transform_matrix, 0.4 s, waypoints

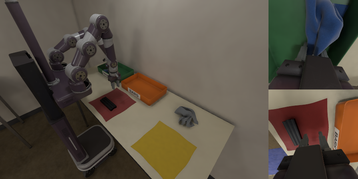R 328 -185 115, 0 1 -100, 100 0 0, 38. L 517 157 26, 0 0 -100, -100 1 0, 40. Base. Camera -141 -922 760, 53 58 -62, 72 -69 -3
right matrix: 0.000 1.000 0.003 0.328 1.000 0.000 0.013 -0.185 0.013 0.003 -1.000 0.115; gripper: 0.038
left matrix: -0.011 -1.000 -0.004 0.517 -1.000 0.011 0.000 0.157 0.000 0.004 -1.000 0.026; gripper: 0.040
base: 0.000 0.000 0.000

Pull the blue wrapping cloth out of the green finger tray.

right matrix: 0.000 1.000 0.003 0.327 1.000 0.000 0.014 -0.185 0.014 0.003 -1.000 0.115
left matrix: -0.010 -1.000 -0.002 0.519 -1.000 0.010 -0.002 0.155 0.002 0.002 -1.000 0.056; gripper: 0.034
